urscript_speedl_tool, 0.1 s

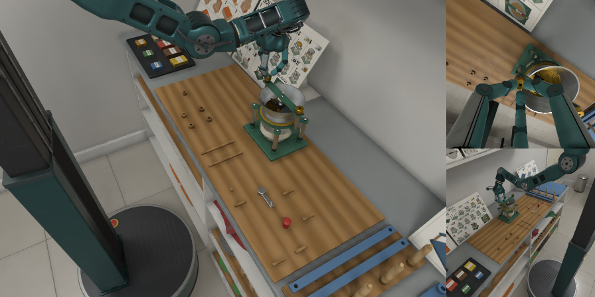R 152 623 872, 0 100 -1, 49 -1 -87, 13, tips 0 -15 153, 13 7 153, -13 7 153. Base. Camera 864, 0 76 65, 100 0 0

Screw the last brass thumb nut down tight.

speedl(in_tool([-0.007, 0.004, 0.020, 0.00, 0.07, -1.30]), a=5)
rq_move(245)
set_thumb([0.000, -0.065, 0.043])
set_index([0.082, 0.045, 0.062])
set_middle([-0.096, 0.048, 0.061])
set_base([0.000, 0.000, 0.00])
